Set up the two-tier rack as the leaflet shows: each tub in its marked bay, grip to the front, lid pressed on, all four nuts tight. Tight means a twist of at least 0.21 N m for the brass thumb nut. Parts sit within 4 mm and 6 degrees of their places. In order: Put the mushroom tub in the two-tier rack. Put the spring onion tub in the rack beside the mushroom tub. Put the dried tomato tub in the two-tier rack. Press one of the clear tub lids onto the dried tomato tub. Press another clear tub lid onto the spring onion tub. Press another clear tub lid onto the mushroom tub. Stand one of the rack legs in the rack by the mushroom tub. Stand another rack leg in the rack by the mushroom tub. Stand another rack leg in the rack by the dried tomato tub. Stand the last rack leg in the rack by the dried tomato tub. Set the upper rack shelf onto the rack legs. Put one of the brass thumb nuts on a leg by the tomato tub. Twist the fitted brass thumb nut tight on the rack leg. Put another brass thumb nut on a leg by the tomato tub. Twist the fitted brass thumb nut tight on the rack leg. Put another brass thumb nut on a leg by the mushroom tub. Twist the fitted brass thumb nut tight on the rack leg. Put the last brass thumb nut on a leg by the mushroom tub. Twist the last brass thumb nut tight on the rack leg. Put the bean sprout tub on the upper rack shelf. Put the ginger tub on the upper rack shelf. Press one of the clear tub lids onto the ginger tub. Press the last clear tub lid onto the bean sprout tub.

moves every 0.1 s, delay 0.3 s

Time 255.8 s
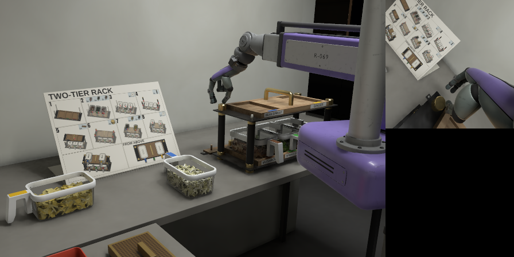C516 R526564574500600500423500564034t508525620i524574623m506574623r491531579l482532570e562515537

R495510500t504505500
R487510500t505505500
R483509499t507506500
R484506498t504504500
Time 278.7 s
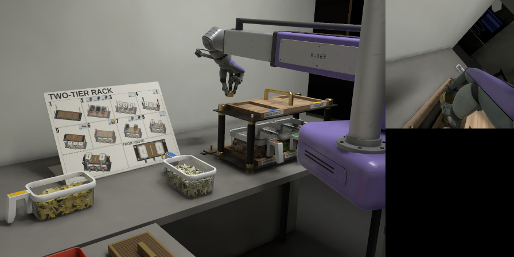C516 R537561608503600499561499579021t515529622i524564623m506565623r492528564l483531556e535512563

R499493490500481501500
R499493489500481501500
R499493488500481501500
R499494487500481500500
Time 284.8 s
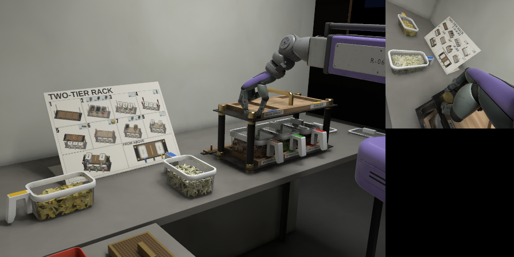C516 R548566540499600498414500552020t514528622i524563623m506564623r492528564l483531556e586517506

hold
R501500500500501500500t501507498i500497499m500498499
R501499500500502500500t500501500i500501500m500501500r500500501
R501495500500501500500t500499500r500500501
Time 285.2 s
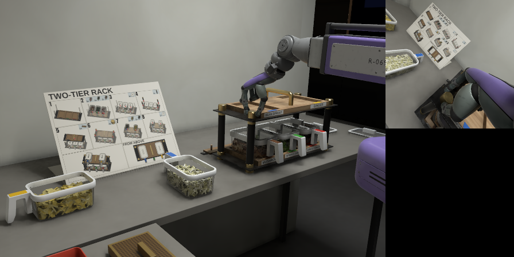C516 R548567540499600499422500563021t514528622i524563623m506564623r492528564l483531556e585517504

R501490501500499500500r500500499
R503489505t500499500i500501500m500501500r500500499
R505493509501500499500i500501500
R504503507t500496500i500506500m500505500r500500503l500500502
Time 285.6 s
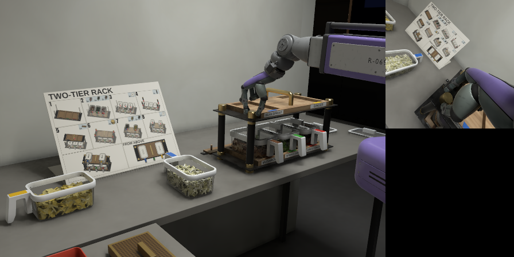C516 R548565540499600499423500563024t514526622i524565623m506566623r492528565l483531556e585516504

R501510502t501493500i500511500m500508500l500500505
R495509499t501495500i500509500r499502508l500500510
R488504499r499501506l500500506
R485500498l500501508
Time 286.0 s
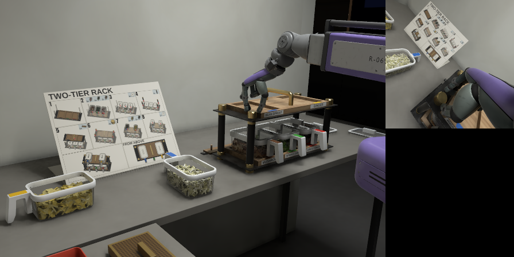C516 R549565543500600500423500563032t514523622i524570623m506570623r492528567l483531558e585516506

R485499496t502503499r500501503l500501506
R485500500t505508499r500501503l500501506
R487500507t506513499r500501503l500501502
R493500513t502516498r500501502l500501502
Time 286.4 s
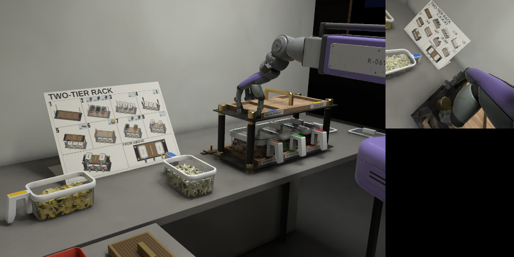C516 R544567542500600500423500563049t511511623i524575623m506574623r492530574l482531567e580517506

R501500516t497518497l500501502
R510499514t493517497
R516499509t488511497
R517500499t489501500
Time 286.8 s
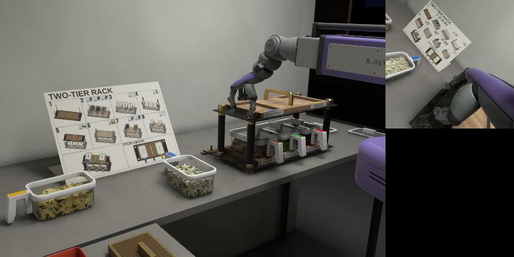C516 R540567545500600500423500564040t527519622i524575623m506574623r492531578l482532570e577517509

R514499491t489493502
R510492488t492488503
R508486489t495482505
R508489491t501480505
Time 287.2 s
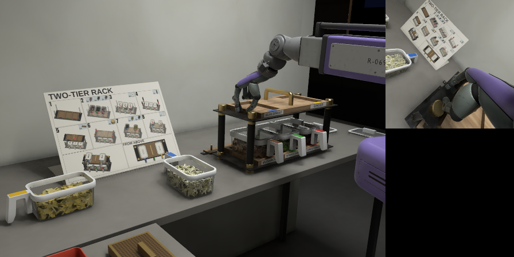C516 R545566546500600500423500564020t514539617i524575623m506574623r492531578l482532570e582517509

R509498494t504485503
R508507497t505496501
R503512499t504501500
R495509500t503503500
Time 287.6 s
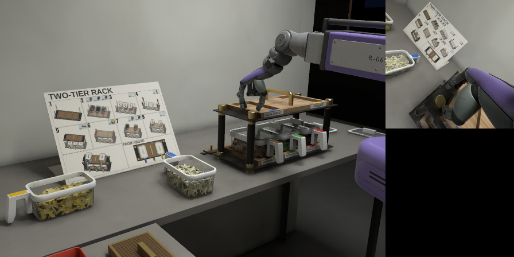C516 R548563543500600500423500563040t510519622i524575623m506574623r492532578l482532570e584514506

R488503499
R486500497
R485499496
R485500500t505508499
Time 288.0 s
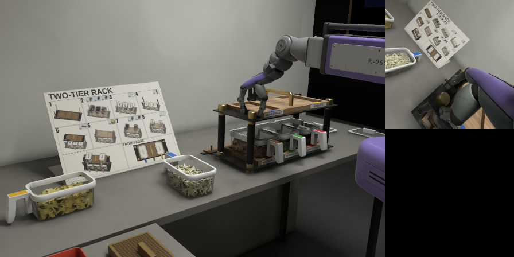C516 R547567543500600500423500563042t513517622i524575623m506574623r492532578l482532570e583517506

R487500507t505512499
R493500514t502516498
R501500516t497517497
R510499514t493517497
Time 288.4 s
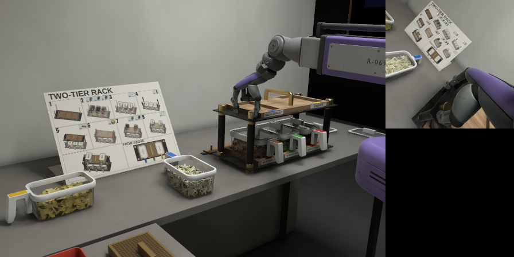C516 R541567542500600500423500564049t520510623i524575623m506574623r492532578l482532570e578517507

R516499508t491510498
R517500499t489501500
R514499491t488493502
R510492489t489486504
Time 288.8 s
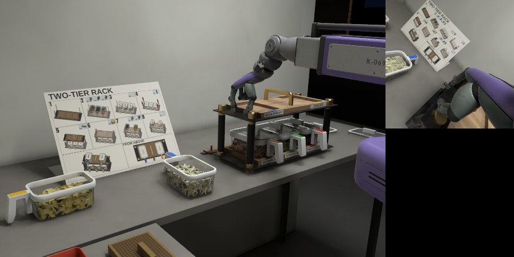C516 R543567547500600500423500564025t523534618i524575623m506574623r492532578l482532570e579517511

R508485489t492479506
R509486490t498476505
R510497493t503481503
R508508498t505495501
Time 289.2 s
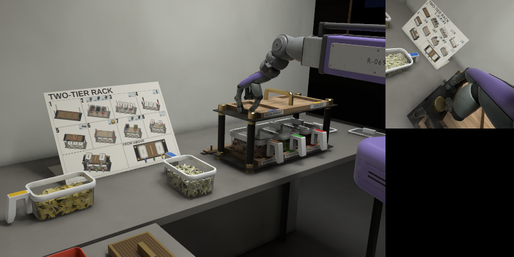C516 R546565545500600500423500564023t509536618i524575623m506574623r492532578l482532570e582517508

R503512500t506502500
R495509500
R488503499
R485500497t501502500
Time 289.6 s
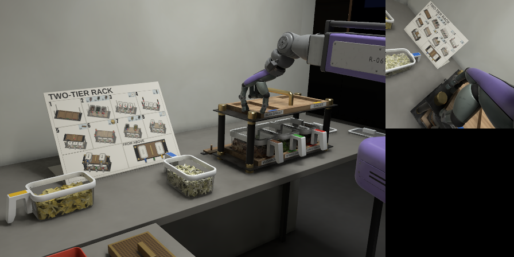C516 R549566543500600500423500563043t512517622i524575623m506574623r492532578l482532570e585517506

R485499496
R486499500t505508500
R487500507t506513499
R493500513t503517498
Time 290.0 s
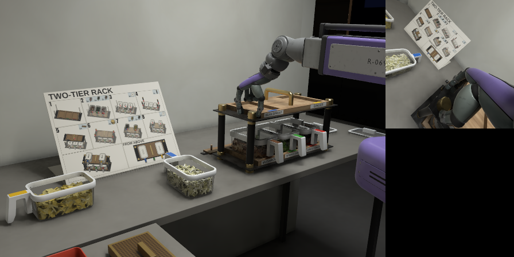C516 R544567542500600500423500563049t511511623i524575623m506574623r492532578l482532570e580517506

R500500516t498520497
R509499514t494519497
R516499508t488512497
R517500499t489502499
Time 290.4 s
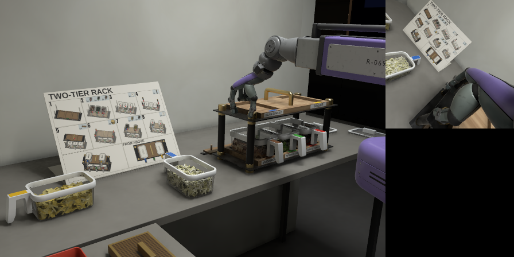C516 R540567545500600500423500564041t527519622i524575623m506574623r492532578l482532570e577517509

R514499491t489494501
R510492489t492488503
R508485489t495482505
R509488490t500479505
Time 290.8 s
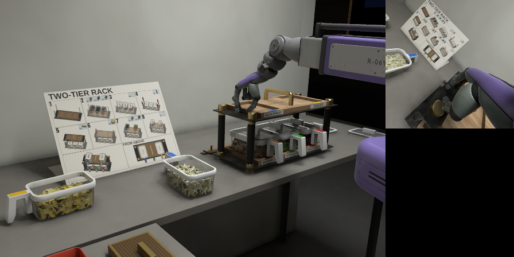C516 R545567546500600500423500564020t515540616i524575623m506574623r492532578l482532570e582517509

R510497493t504484503
R508507498t505495502
R503512500t505500501
R494509500t503503500
